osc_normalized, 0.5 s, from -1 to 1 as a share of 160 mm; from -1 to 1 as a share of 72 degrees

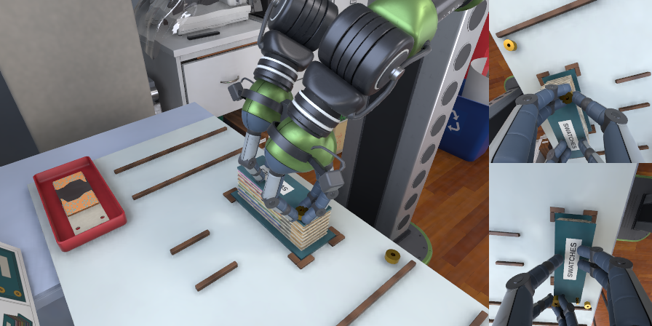R 462 117 98, 0 0 -100, -98 -18 0, 20, tips 0 -19 146, 12 18 147, -12 17 146. L 486 219 92, -4 2 -100, 93 -37 -5, 2, tips 0 9 144, 12 -8 145, -12 -11 146. Base. Camera 749 465 446, -46 -66 -60, -81 59 -3

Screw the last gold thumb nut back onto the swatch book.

[0.000, 0.000, 0.000, 0.000, 0.000, 0.000, 0.68, 0.000, 0.000, 0.000, 0.000, 0.000, 0.000, 0.000, 0.000, 0.000, -0.022, 0.004, 0.025, -0.005, -0.008, -0.001, 0.77, 0.000, 0.067, 0.013, 0.000, -0.053, 0.005, 0.000, -0.055, 0.009, 0.000, 0.000, 0.000]
